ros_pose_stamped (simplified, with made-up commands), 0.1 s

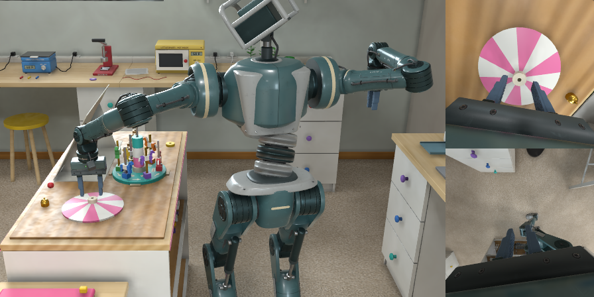R 123 -461 280, 0 0 -100, -100 0 0, 24. L 59 598 71, 0 0 -100, 12 99 0, 50. Base. Camera -1608 561 887, 90 -23 -38, -24 -97 0
right_pose: {position: {x: 0.1227, y: -0.4612, z: 0.2800}, orientation: {x: -0.709, y: 0.705, z: 0.001, w: 0.001}}
right_gripper: {position: 0.0239}
left_pose: {position: {x: 0.0590, y: 0.5976, z: 0.0712}, orientation: {x: 0.060, y: 0.998, z: 0.000, w: 0.001}}
left_gripper: {position: 0.0505}
base: {forward: 0.0000, left: 0.0000, turn_left: 0.000}

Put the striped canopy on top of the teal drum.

right_pose: {position: {x: 0.1227, y: -0.4611, z: 0.2800}, orientation: {x: -0.709, y: 0.705, z: 0.001, w: 0.001}}
left_pose: {position: {x: 0.0590, y: 0.5976, z: 0.0632}, orientation: {x: 0.055, y: 0.998, z: 0.000, w: 0.001}}
